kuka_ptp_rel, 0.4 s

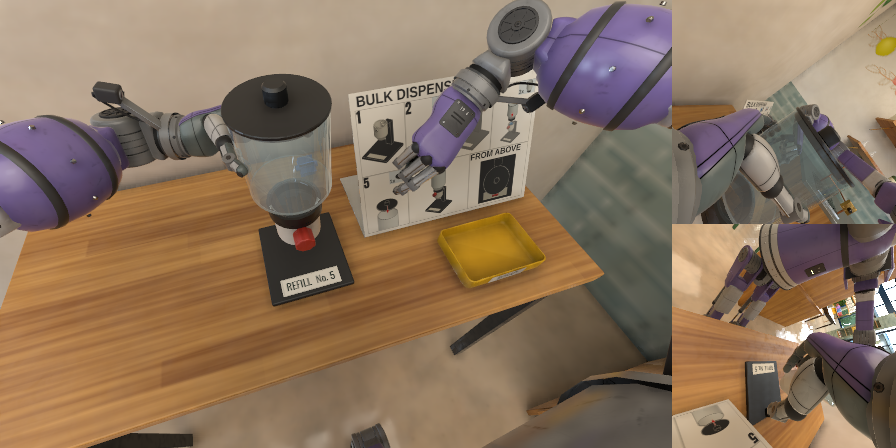R joints 72 74 -59 100 124 -79 -121, 403 -267 1019, 34 30 -89, -66 75 0, 33, tips 15 14 124, 15 80 125, 6 44 74, -10 40 66. L joints 91 22 -93 61 -4 71 164, 449 -72 1110, -84 -54 0, -54 84 0, 96, tips 15 15 120, 21 -114 119, 4 -115 120, -13 -115 117. Torso joints 492. Base. Head -22 55. Camera 121 -28 1374, 54 -21 -82, -37 -93 0

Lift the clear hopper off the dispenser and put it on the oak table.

R: PTP_REL {A1 -0.06, A2 0.02, A3 0.00, A4 -0.32, A5 0.12, A6 -0.13, A7 -0.33}
R: GRIP(33.4)
L: PTP_REL {A1 -9.43, A2 17.49, A3 7.40, A4 34.02, A5 4.56, A6 -42.60, A7 -7.71}
L: SET_thumb({thumb_x 0.1, thumb_y -2.2, thumb_z 0.1})
L: SET_index({index_x 0.0, index_y 1.0, index_z 0.9})
